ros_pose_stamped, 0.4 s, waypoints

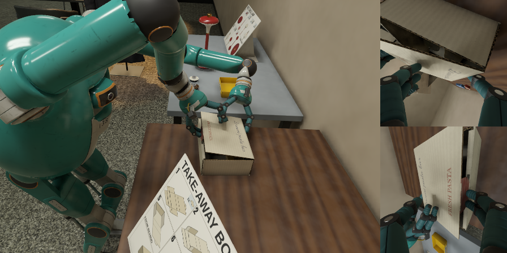R 492 2 124, 58 4 -81, -81 -5 -58, 85, tips 0 -52 146, 12 51 146, -12 51 146. L 583 51 96, -21 -80 -56, 90 7 -43, 89, tips 0 55 146, 12 -50 146, -12 -53 147. Base. Camera 418 -649 637, 1 78 -63, 100 3 5
right_pose: {position: {x: 0.4922, y: 0.0023, z: 0.1236}, orientation: {x: -0.694, y: 0.652, z: -0.210, w: 0.223}}
right_gripper: {position: 0.0852}
right_thumb: {thumb_x: 0.0000, thumb_y: -0.0517, thumb_z: 0.1457}
right_index: {index_x: 0.0115, index_y: 0.0507, index_z: 0.1463}
right_middle: {middle_x: -0.0115, middle_y: 0.0506, middle_z: 0.1462}
left_pose: {position: {x: 0.5833, y: 0.0515, z: 0.0965}, orientation: {x: 0.526, y: 0.711, z: -0.434, w: 0.173}}
left_gripper: {position: 0.0895}
left_thumb: {thumb_x: 0.0000, thumb_y: 0.0548, thumb_z: 0.1459}
left_index: {index_x: 0.0115, index_y: -0.0502, index_z: 0.1464}
left_middle: {middle_x: -0.0115, middle_y: -0.0533, middle_z: 0.1468}
base: {forward: 0.0000, left: 0.0000, turn_left: 0.000}

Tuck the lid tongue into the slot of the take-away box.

right_pose: {position: {x: 0.4957, y: 0.0019, z: 0.1217}, orientation: {x: -0.692, y: 0.652, z: -0.212, w: 0.225}}
right_gripper: {position: 0.0835}
right_thumb: {thumb_x: 0.0000, thumb_y: -0.0519, thumb_z: 0.1456}
right_index: {index_x: 0.0115, index_y: 0.0487, index_z: 0.1473}
right_middle: {middle_x: -0.0115, middle_y: 0.0490, middle_z: 0.1464}
left_pose: {position: {x: 0.5833, y: 0.0515, z: 0.0945}, orientation: {x: 0.524, y: 0.711, z: -0.437, w: 0.171}}
left_gripper: {position: 0.0917}
left_index: {index_x: 0.0115, index_y: -0.0545, index_z: 0.1463}
left_middle: {middle_x: -0.0115, middle_y: -0.0532, middle_z: 0.1466}
